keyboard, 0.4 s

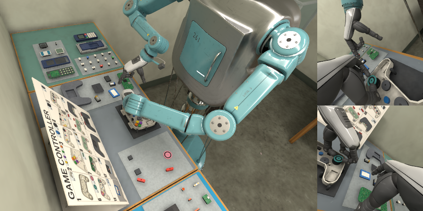R -22 687 718, 0 100 -1, -97 0 -23, 72, tips 15 -12 123, 15 105 124, 6 44 74. L -28 725 596, -6 98 16, 36 18 -92, 12, tips 17 -27 106, 17 -65 108, 6 -44 68. Base. Camera 756, 12 76 64, 99 -15 0

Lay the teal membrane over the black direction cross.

L> f5 s1 x3
